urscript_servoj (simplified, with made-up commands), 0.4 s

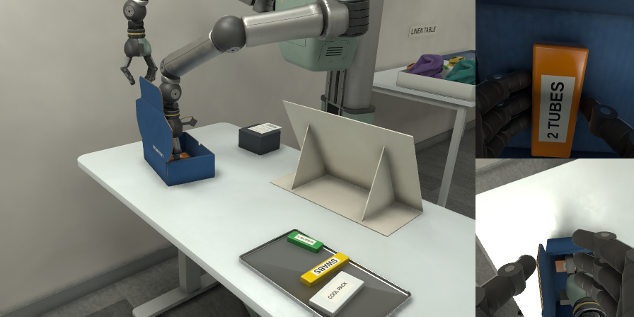R joints 115 24 -124 79 -71 27 -44, 623 -203 1016, 0 1 -100, -99 -13 0, 34, tips 0 -27 145, 23 25 146, 0 25 147, -23 25 147. L joints 85 -5 -119 63 -62 7 80, 550 -39 773, 0 0 -100, -14 99 0, 45, tips 0 33 145, 23 -31 146, 0 -30 146, -23 -31 146. Torso joints 746. Base. Camera 822 1363 1361, -32 -87 -38, -94 34 2
right: servoj([2.0147, 0.4131, -2.1672, 1.3787, -1.2433, 0.4755, -0.7756])
right: rq_move(186)
right: set_thumb([0.000, -0.027, 0.145])
right: set_index([0.023, 0.025, 0.146])
right: set_middle([0.000, 0.025, 0.147])
right: set_ring([-0.023, 0.025, 0.147])
left: servoj([1.4755, -0.0885, -2.0781, 1.1023, -1.0762, 0.1249, 1.3913])
left: rq_move(163)
left: set_thumb([0.000, 0.033, 0.145])
left: set_index([0.023, -0.031, 0.146])
left: set_middle([0.000, -0.030, 0.146])
left: set_ring([-0.023, -0.031, 0.146])
set_torso([0.746])
set_base([0.000, 0.000, 0.0000])

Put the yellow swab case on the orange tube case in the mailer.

right: rq_move(187)
right: set_thumb([0.000, -0.027, 0.144])
right: set_index([0.023, 0.024, 0.146])
right: set_middle([0.000, 0.025, 0.146])
left: servoj([1.4970, -0.0795, -2.0611, 1.1271, -1.0949, 0.1273, 1.4003])
left: rq_move(160)
left: set_thumb([0.000, 0.034, 0.145])
left: set_middle([0.000, -0.031, 0.146])
set_base([0.000, 0.000, -0.0001])
